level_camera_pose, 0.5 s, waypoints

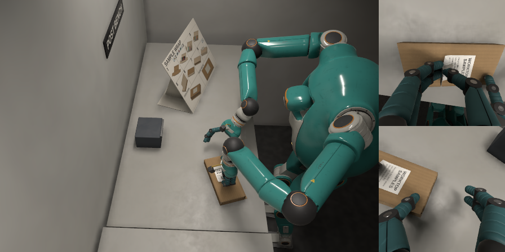R 123 1090 855, -54 80 -26, -60 -15 78, 89, tips 0 -53 145, 12 52 147, -12 53 147. L 157 1095 699, -1 100 8, -25 -8 97, 0, tips 0 8 146, 12 -5 147, -12 -6 147. Base. Camera 1141, 1 74 67, 100 -1 0
R531773464446580474440485578089t500500500i500500500m500500500 L539774425499600508475492597000t500500500i500500500m500500500 B500500500

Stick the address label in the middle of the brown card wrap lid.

R531774464445580475440483578092t500497500 L539775425503600494476506597000t500502500i500498500m500498500
